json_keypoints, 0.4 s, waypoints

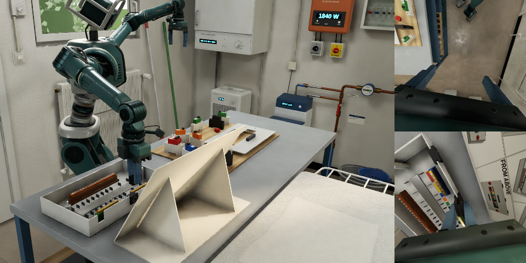R 201 -730 111, 0 0 -100, 56 -83 0, 17. L 447 343 392, 0 0 -100, -57 82 0, 110. Base. Camera 210 -1740 624, 16 93 -34, 99 -16 4
{"right": {"points": [200.5, -729.6, 230.6, 190.5, -714.5, 110.6, 211.4, -744.9, 110.7]}, "left": {"points": [446.6, 343.4, 511.8, 409.3, 396.1, 391.6, 483.8, 289.7, 392.1]}, "base": [0.0, 0.0, 0.000]}

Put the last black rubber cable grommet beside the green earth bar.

{"right": {"points": [144.6, -782.2, 218.3, 133.7, -772.5, 98.3, 154.8, -791.5, 98.2]}, "left": {"points": [446.9, 343.2, 511.7, 409.5, 396.0, 391.5, 484.1, 289.5, 391.9]}}
